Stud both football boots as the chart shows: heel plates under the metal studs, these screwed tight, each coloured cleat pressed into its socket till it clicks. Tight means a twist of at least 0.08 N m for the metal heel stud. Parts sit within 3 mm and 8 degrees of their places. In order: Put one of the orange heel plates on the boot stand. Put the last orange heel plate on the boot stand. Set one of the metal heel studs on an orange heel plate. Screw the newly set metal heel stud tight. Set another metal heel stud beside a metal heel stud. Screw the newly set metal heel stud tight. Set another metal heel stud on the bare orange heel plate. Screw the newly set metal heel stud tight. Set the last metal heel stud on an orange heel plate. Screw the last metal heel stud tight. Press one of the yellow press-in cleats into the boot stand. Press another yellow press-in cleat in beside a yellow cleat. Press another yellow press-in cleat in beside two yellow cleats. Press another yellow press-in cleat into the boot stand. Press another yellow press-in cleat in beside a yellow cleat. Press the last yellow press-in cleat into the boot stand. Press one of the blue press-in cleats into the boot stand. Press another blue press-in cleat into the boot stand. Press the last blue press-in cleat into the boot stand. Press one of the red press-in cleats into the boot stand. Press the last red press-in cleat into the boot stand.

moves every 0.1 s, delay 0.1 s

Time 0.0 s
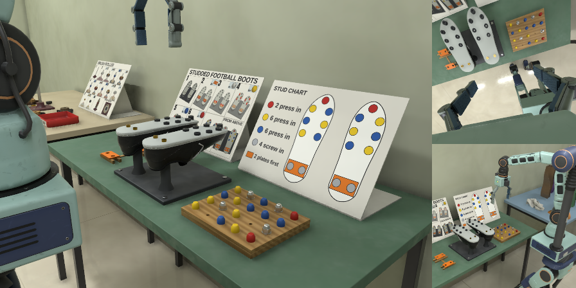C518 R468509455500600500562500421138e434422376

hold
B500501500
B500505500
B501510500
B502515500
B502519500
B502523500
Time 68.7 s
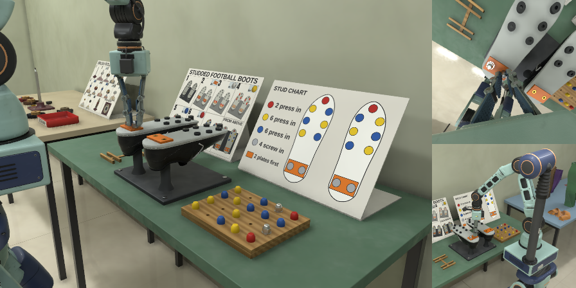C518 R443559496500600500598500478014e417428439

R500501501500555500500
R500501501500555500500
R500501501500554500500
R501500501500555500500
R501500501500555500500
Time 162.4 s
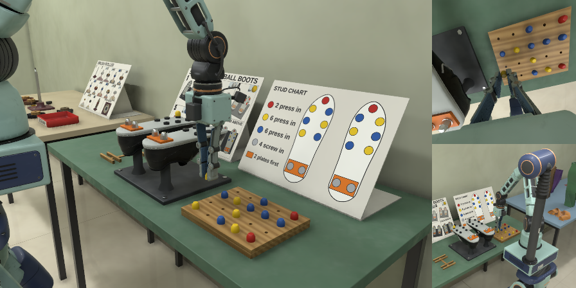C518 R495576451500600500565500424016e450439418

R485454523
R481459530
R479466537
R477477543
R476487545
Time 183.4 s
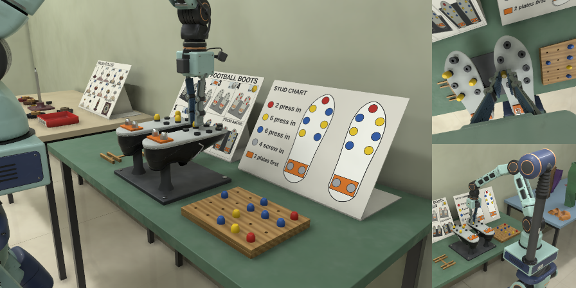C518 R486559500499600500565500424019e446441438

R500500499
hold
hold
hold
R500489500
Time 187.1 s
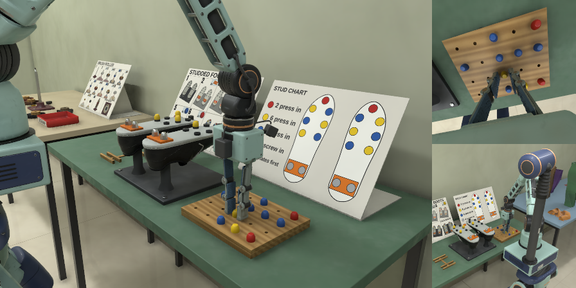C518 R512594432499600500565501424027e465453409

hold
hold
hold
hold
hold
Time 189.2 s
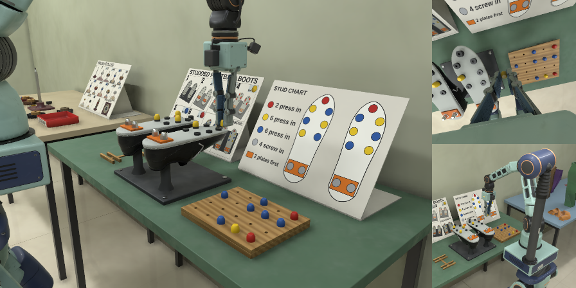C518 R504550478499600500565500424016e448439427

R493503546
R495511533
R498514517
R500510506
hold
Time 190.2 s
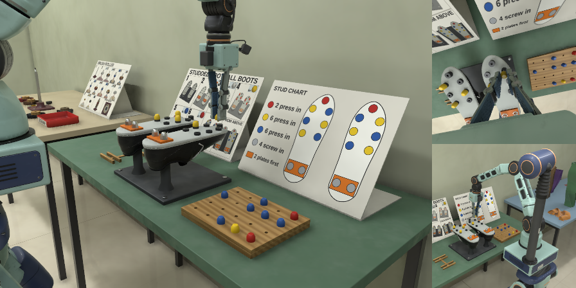C518 R501555496499600500565501424016e452445436

R501510500
R500508499
R500507500
R501504500
hold
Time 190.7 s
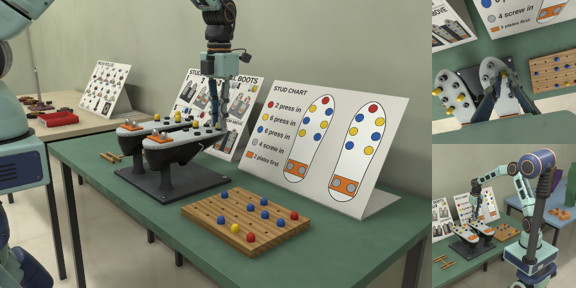C518 R502560496499600500565501424016e454446437

R501502501
R501500501
hold
hold
R501500501500500500514
R501500501500500500511
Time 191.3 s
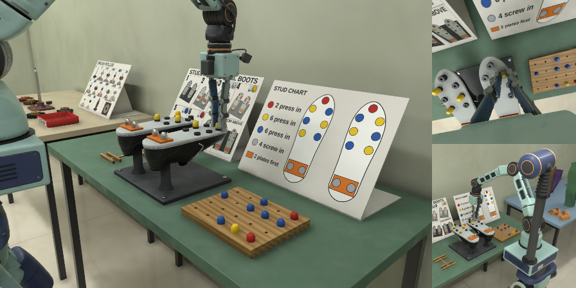C518 R502560496499600500565501424019e454447437

hold
hold
hold
hold
R500489500
R501479497e495492491
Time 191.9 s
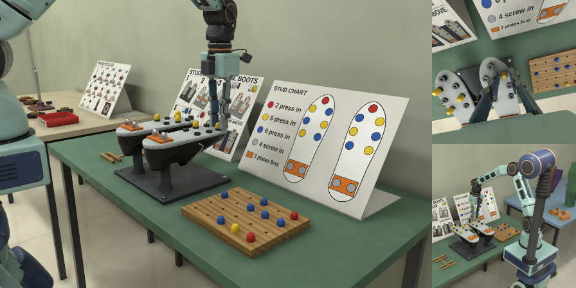C518 R502558496499600500565501424027e453446437

R502481481
R503490463500500500500
R503497454
R504500451
R506504449
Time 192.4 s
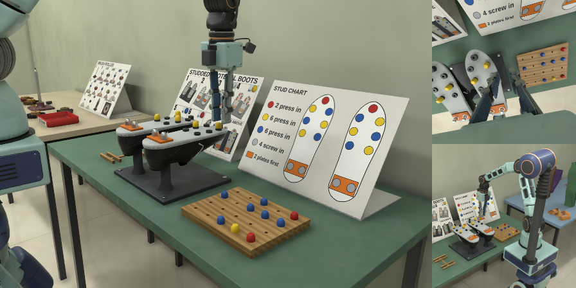C518 R504553477500600500565501424027e449439425

R507508449
R505513450
R503516452
R504518451
R505519451
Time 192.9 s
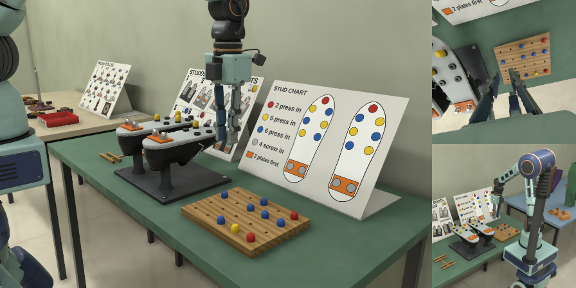C518 R507559453499600501565501424027e447437416

R505520452
R504520453e506506478
R503521454
R504523457
R503529464
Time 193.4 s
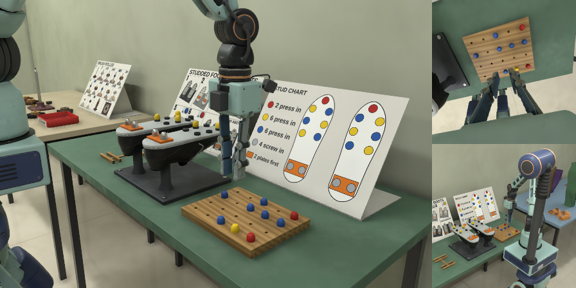C518 R510572424499600501565501424027e452440402

R502533471
R501530482
R501522492
R500514498
R500508500
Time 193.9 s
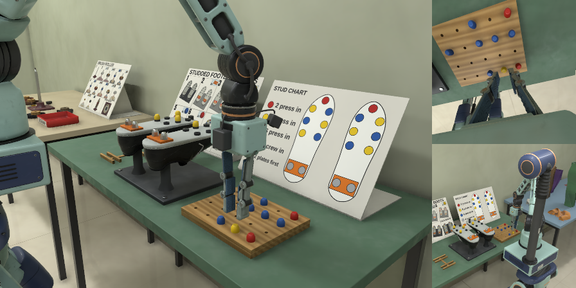C518 R510585416499600500565501424027e458447399

R500503500
hold
hold
R499509500
R499516501
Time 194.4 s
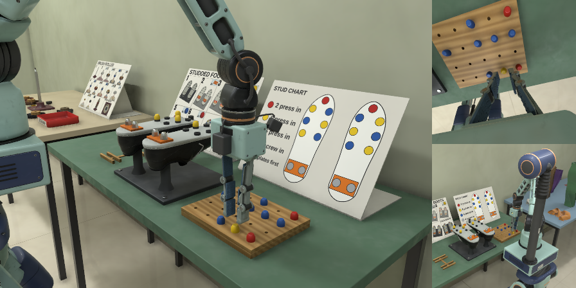C518 R511587416499600500565501424027e459448399

R499516501
R500511501
R500506500
hold
hold
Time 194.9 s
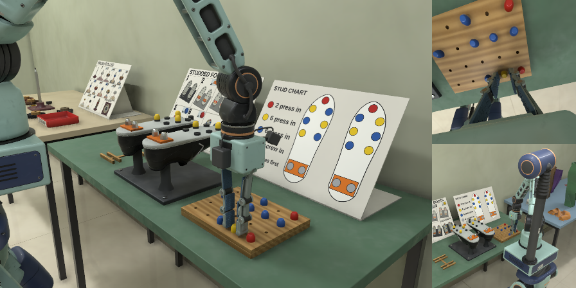C518 R510593416499600500565501424027e463452400

hold
R499500500500500500473
hold
R500500500
hold
hold
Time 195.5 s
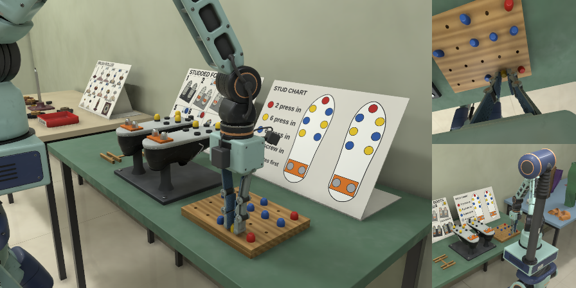C518 R510593416499600500565501424016e463451400

hold
hold
hold
R501492500
R501483500
R498471504
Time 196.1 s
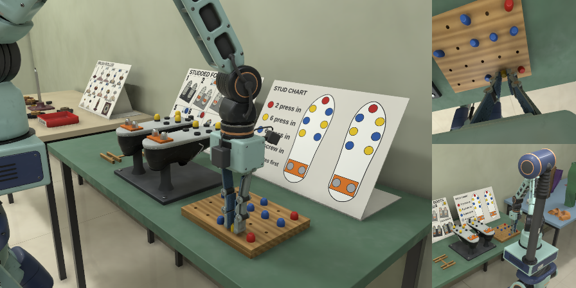C518 R510592416499600500565501424016e462451400

R495464512
R492460525
R489462537
R487467544
R486472546e484487517
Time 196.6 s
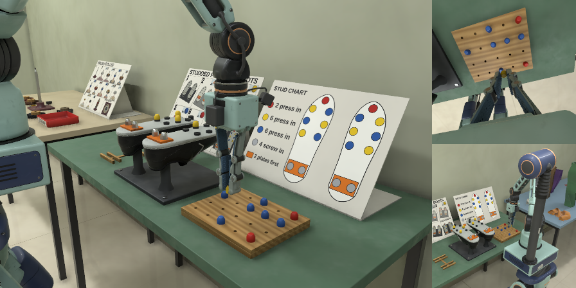C518 R506571428500600500565500424016e448438407

R485475546e485489515
R485475545e485491515
R485474546e486491516
R486474547e487493516
R485476549e490495516
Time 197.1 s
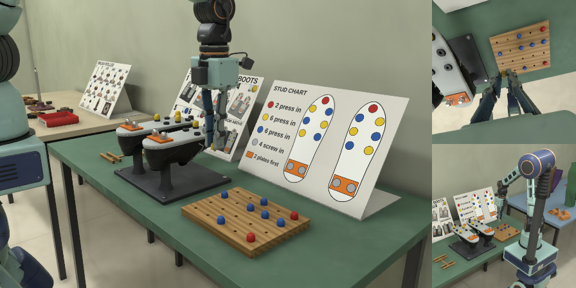C518 R498557454500600500565500424016e440432416

R484481549
R484489549
R484498546
R488508534
R493513519
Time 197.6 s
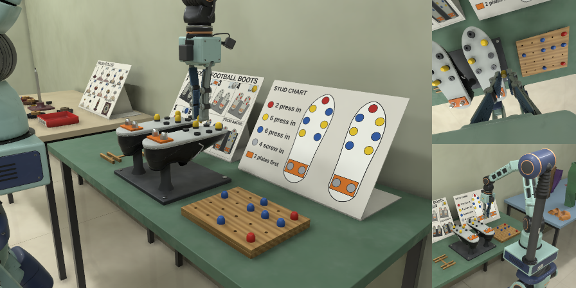C518 R489550478499600500565500424016e439433424

R497510507
hold
hold
hold
R501506501
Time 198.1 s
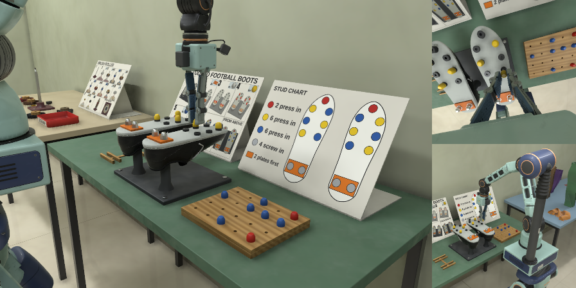C518 R487554483499600500565501424016e441434427

R501512501
R500513501
R500511500
R500508500
R500506500
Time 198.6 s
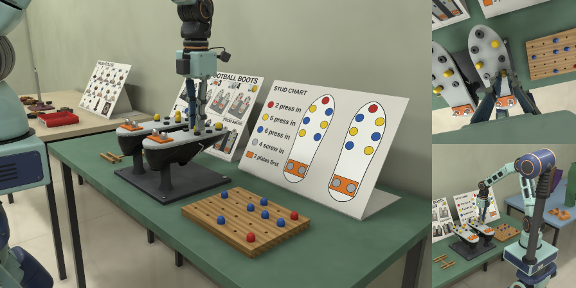C518 R487559483499600500565501424016e444436429

hold
hold
R500502500
R500500500
hold
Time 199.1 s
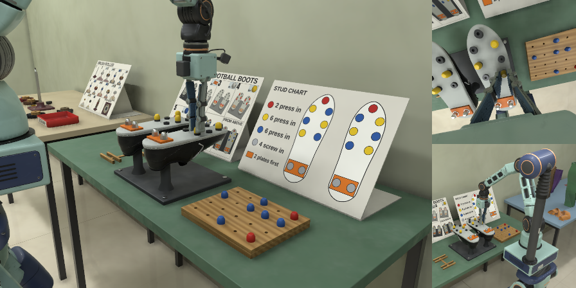C518 R487559483499600500565501424016e444436429

hold
R500500500500500500514
R500500500500500500511
hold
hold
hold
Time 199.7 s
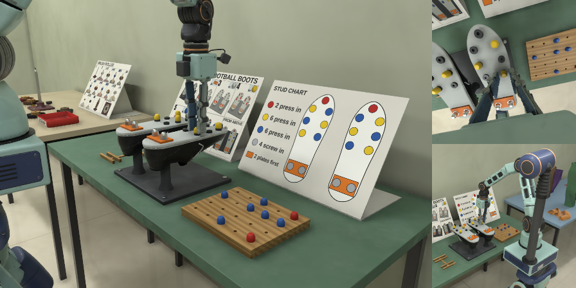C518 R487559483499600500565501424027e444436429

hold
R500489500
R502479497
R512483482
R522495466
R526510458
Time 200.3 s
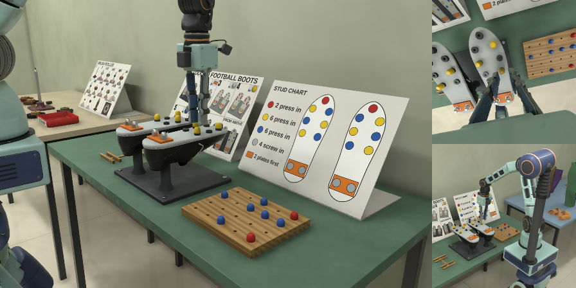C518 R491553478500600500565500424027e442434424

R524522460e517508483
R521534467
R519542472
R514546479
R510545485
